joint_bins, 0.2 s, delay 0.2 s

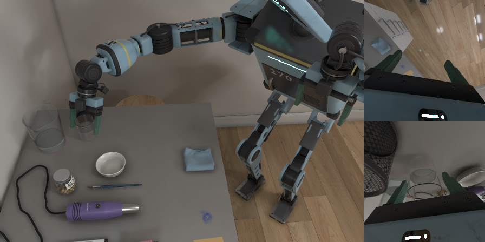R joints 118 45 -84 41 98 -64 -27, 729 -485 56, 42 16 -89, -34 94 0, 88. L joints 153 43 -79 111 122 -109 76, 405 188 319, 0 0 -100, 0 100 0, 110. Torso joints 295. Camera 1143 350 917, -54 -48 -69, -66 75 0

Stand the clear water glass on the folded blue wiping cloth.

128 128 128 129 128 128 128 186 128 128 128 128 128 128 128 255 128
